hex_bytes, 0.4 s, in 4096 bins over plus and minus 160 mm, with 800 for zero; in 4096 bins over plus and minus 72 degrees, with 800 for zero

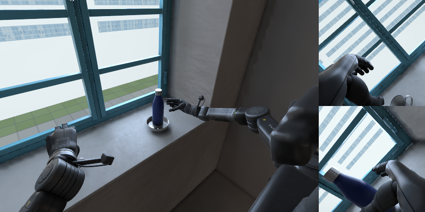R 74 555 898, -99 6 -10, -10 -1 100, 96, tips 15 -13 123, 21 106 124, 4 106 126, -13 107 122, -28 105 102. L -280 416 410, -32 78 54, 29 63 -72, 70, tips 15 -4 124, 21 -89 126, 4 -89 125, -12 -90 122, -28 -92 108. Camera 726, 1 53 85, 100 -2 0

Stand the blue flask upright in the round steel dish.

8FB76869D7F97718000008008008008008008008008008008008008008008008008048017FB80080080045E800800800800800800800800800800800800800800800
